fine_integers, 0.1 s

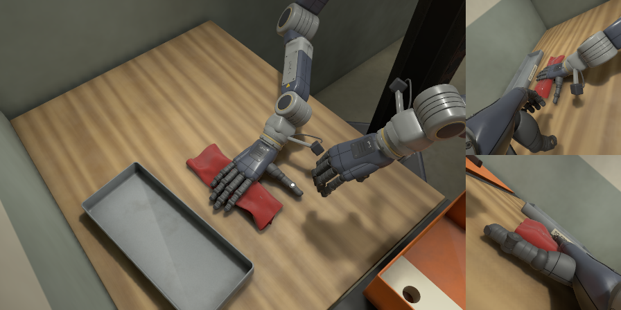R 660 44 776, 39 7 -92, 90 17 40, 96, tips 123 19 41, 27 144 96, 4 153 102, -17 145 97, -40 123 85. L 534 197 924, 0 0 -100, -81 59 0, 62, tips 15 -8 124, 21 -85 125, 4 -85 125, -13 -85 121, -28 -88 109. Base. Camera 927 405 1574, -32 -49 -81, -80 60 -5
66044,4429,77568,18184,21900,4551,9600,12319,1914,4111,2685,14352,9635,447,15330,10187,-1746,14485,9705,-3995,12287,8473,53396,19707,92360,14208,-27997,22,6224,1485,-806,12449,2108,-8532,12521,417,-8528,12511,-1298,-8541,12137,-2797,-8797,10874,0,0,0

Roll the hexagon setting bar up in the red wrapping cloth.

64330,4150,77438,18218,21906,4545,9600,12383,1880,4086,2707,14249,9755,426,15245,10243,-1747,14479,9712,-3990,12254,8514,53388,19698,92368,14209,-27997,24,6250,1496,-789,12449,2105,-8553,12521,420,-8548,12514,-1296,-8562,12138,-2729,-8778,10859,1,1,0
